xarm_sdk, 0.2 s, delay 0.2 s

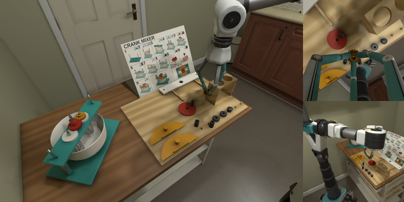R 253 -435 163, 1 0 -100, -99 13 -1, 14, tips 0 -13 199, 12 7 199, -12 7 199. Base. Camera 216 132 616, 35 -62 -70, -89 -45 -5
arm.set_servo_cartesian([252.7, -434.9, 163.3, -179.6, 0.0, -97.4])
arm.set_gripper_position(69)
arm.move_thumb(0.0, -12.8, 198.7)
arm.move_index(12.0, 7.3, 199.0)
arm.move_middle(-11.7, 7.2, 199.1)
base.move(0.0, 0.0, 0.0)

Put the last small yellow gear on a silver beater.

arm.set_servo_cartesian([331.4, -350.1, 186.0, -179.9, 0.1, -97.4])
arm.set_gripper_position(2)
arm.move_thumb(0.0, -2.9, 196.0)
arm.move_index(0.1, -0.4, 194.0)
arm.move_middle(0.9, -0.7, 194.0)
base.move(0.1, 0.0, 0.0)
